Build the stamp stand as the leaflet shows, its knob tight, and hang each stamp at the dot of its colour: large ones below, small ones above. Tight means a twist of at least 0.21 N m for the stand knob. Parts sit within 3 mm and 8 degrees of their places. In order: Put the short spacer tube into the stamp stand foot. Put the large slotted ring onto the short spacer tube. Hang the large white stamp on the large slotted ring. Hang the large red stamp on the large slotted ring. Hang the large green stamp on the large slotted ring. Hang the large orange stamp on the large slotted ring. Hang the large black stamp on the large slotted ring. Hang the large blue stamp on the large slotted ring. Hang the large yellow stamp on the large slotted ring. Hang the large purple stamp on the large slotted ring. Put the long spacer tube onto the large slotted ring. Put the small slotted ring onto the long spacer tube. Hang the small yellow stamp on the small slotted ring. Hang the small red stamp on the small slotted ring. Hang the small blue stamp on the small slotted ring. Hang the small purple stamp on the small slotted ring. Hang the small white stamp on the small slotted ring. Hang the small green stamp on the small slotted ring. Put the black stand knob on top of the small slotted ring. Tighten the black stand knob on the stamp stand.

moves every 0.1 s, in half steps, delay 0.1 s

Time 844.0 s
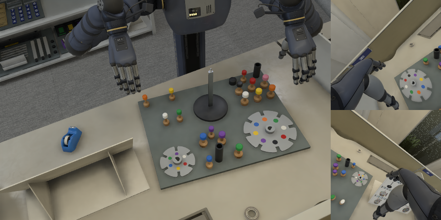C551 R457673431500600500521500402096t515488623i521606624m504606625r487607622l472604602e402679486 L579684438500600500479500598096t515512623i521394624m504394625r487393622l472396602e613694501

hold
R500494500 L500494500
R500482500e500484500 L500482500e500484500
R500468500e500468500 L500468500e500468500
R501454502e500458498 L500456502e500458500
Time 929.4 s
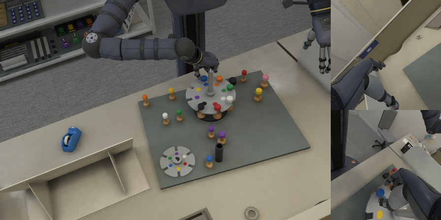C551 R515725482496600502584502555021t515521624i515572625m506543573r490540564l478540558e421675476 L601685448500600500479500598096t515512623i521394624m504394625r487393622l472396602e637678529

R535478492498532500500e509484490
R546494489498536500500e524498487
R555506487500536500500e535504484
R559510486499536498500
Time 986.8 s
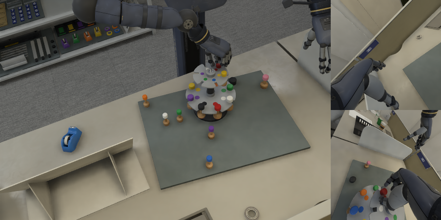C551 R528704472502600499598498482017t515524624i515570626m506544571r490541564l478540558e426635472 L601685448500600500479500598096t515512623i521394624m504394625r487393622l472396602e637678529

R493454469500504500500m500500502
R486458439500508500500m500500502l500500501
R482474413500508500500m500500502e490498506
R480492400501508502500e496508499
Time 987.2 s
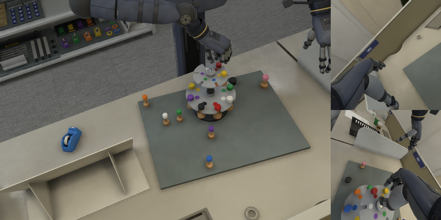C551 R527696465502600499598498479018t514524624i515570626m506544573r490540566l479539559e423632474 L601685449500600500479500598096t515512623i521394624m504394625r487393622l472396602e637678529

R479504394501508502500e501518494
R479510394500508500500e506524491
R480522398500510500500e511528488
R481536403498510500500e516534485
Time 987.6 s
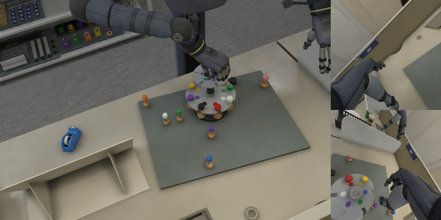C551 R521696439501600500596499472018t514524624i515570626m506544574r490541566l478539560e424637472 L601685448500600500479500598096t515512623i521394624m504394625r487393622l472396602e637678529

R482550409498508500500e520538484
R484560416500508502500
R485568420500510502500
R484572422498510500500
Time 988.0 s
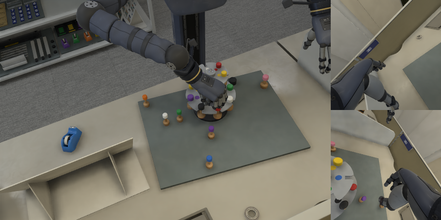C551 R518706422501600500594500467018t514524624i515570626m506544574r490541566l478539560e428644470 L601685448500600500479500598096t515512623i521394624m504394625r487393622l472396602e637678529

R484572422498510500500
R484572424500508502500
R488570431500508500500e548548491
R492566442498508500500
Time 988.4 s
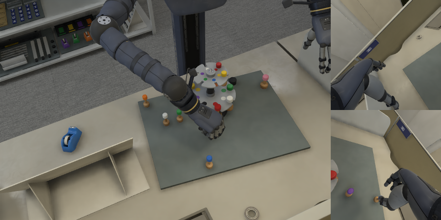C551 R514724403500600501592500460018t514524624i515570626m506544574r490541566l478539560e440659466 L601685448500600500479500598096t515512623i521394624m504394625r487393622l472396602e637678529

R494552466
R497538487
R499522496
R500512498
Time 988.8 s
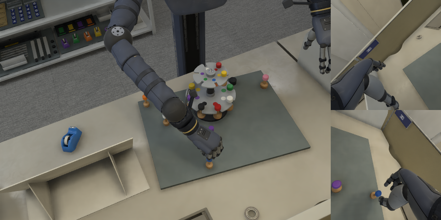C551 R513734396500600500590500457018t514524624i515570626m506544574r490541566l478539560e445666465 L601685448500600500479500598096t515512623i521394624m504394625r487393622l472396602e637678529

hold
hold
hold
hold
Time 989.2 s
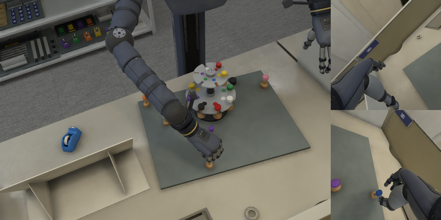C551 R513735396500600500590500457018t514524624i515570626m506544574r490541566l478539560e445666465 L601685448500600500479500598096t515512623i521394624m504394625r487393622l472396602e637678529

R500514502
R500530502
R500530502
R500522500
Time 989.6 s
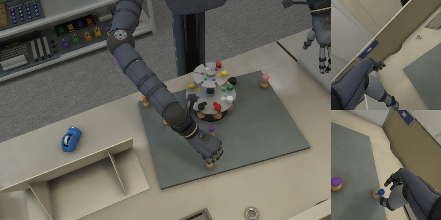C551 R513739396500600500590500457018t514524624i515570626m506544574r490541566l478539560e446668466 L601685448500600500479500598096t515512623i521394624m504394625r487393622l472396602e637678529

R500512500
R500508500
hold
hold
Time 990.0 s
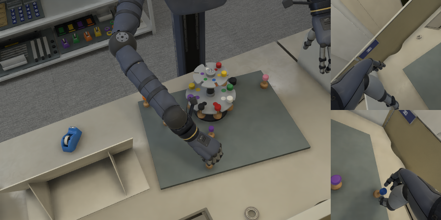C551 R513742396500600500590500457018t514524624i515570626m506544574r490541566l478539560e447670466 L601685448500600500479500598096t515512623i521394624m504394625r487393622l472396602e637678529

hold
Rt500504500i500494500
hold
Ri500494500
Rt500503501i500494500
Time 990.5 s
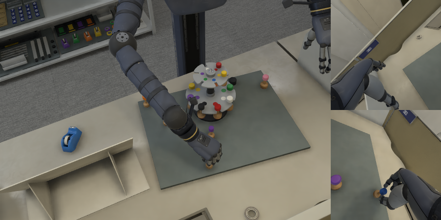C551 R513742396500600500590500457012t515527624i515564626m506544574r490541566l478539560e447670466 L601685448500600500479500598096t515512623i521394624m504394625r487393622l472396602e637678529

Rt501503501i501494500
Rt500504500i501494500
Rt500502499i500497499
Rt501508498i501492498m500500499r500500499l501500499
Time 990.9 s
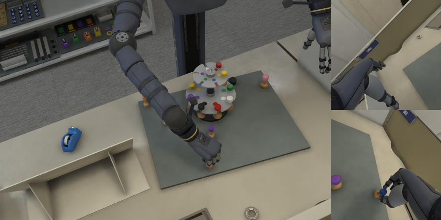C551 R513742396500600500590500457008t515529625i516560626m506544574r490541566l478539560e447670466 L601685448500600500479500598096t515512623i521394624m504394625r487393622l472396602e637678529

Rt501513496i502488495m500500497r500500497l501500497
Rt502516495i503485494
R500488506m500500497r500500497l501500497
R502470515500496500500t501516496i502485495m500500497r500500497l501500498
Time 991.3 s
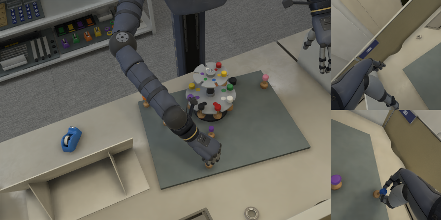C551 R513741397500600500590500457006t515530624i516559625m506544571r490540563l479539556e446670466 L601685448500600500479500598096t515512623i521394624m504394625r487393622l472396602e637678529

R508452533500490500500m500500497l500500498e467462500
R517442558500482500500m500500497r500500497l500500498e458454502
R521440573500476500500e460454502
R523440580500472500500t502515496m500500497r500501497l500501498
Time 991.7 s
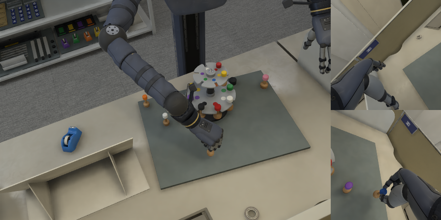C551 R515731405500600499594500466006t514530624i516559626m507544568r490540560l479539554e440663466 L601685448500600500479500598096t515512623i521394624m504394625r487393622l472396602e637678529

R523438582502472500500
R523438582502474500500m500500497r500501498l500501498
R525438582502474500500
R523438582502472500500m500501497r500501499l500501499e486466505
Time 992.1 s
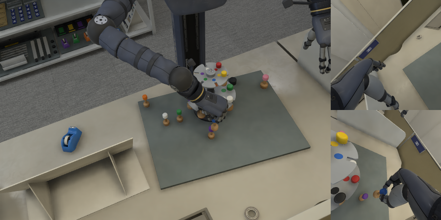C551 R520718423500600499599500486006t515530625i516559626m507544565r490541557l479541552e433655468 L601685448500600500479500598096t515512623i521394624m504394625r487393622l472396602e637678529

R522440578502474500500e488466505
R521446571502476500500e493472504
R514460561502482500500r499501499e493480504
R506476543500490500500e493484504
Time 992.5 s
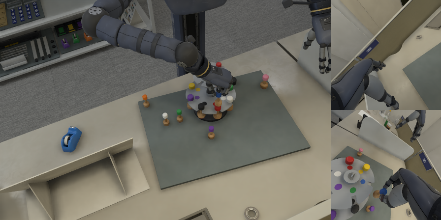C551 R525705441500600499600500506007t515530625i516559626m507545563r490542556l478541551e430647469 L601685448500600500479500598096t515512623i521394624m504394625r487393622l472396602e637678529

R499490529502494500500
R496496516
R498500508
hold
